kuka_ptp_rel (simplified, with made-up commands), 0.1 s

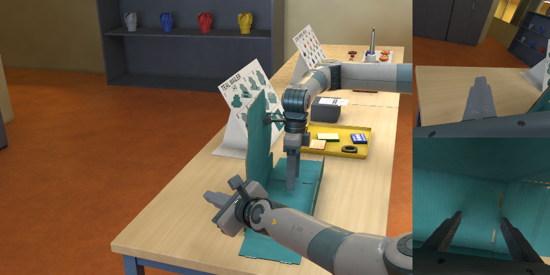R joints 85 25 -87 111 -95 92 -96, 533 -50 810, 2 1 -100, 4 -100 -1, 80. L joints 74 75 -89 115 47 -4 64, 673 299 918, 76 -61 -25, -44 -75 49, 0. Torso joints 579. Base. Camera 282 1271 1511, 35 -86 -38, -93 -35 -5

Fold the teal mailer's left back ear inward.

R: PTP_REL {A1 -0.70, A2 -0.77, A3 -0.78, A4 -0.67, A5 -0.81, A6 -0.61, A7 0.11}
L: PTP_REL {A1 0.51, A2 -0.91, A3 -0.30, A4 -0.87, A5 7.28, A6 -3.08, A7 -5.39}
SET_torso({t1 8.6})
